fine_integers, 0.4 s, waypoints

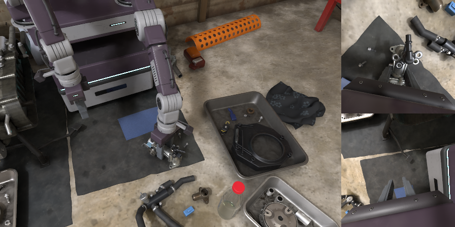R 380 -125 185, -1 0 -100, -100 0 1, 30. L 556 105 24, 4 -10 -99, 44 -89 11, 37. Camera 1009 -74 813, -60 27 -76, 41 91 0
37962,-12485,18495,22229,-22158,-111,2994,55623,10469,2446,29572,6877,262,3698

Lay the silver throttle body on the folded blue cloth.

37948,-12475,18507,22227,-22147,-151,2994,55600,10485,3316,29569,6903,249,2691
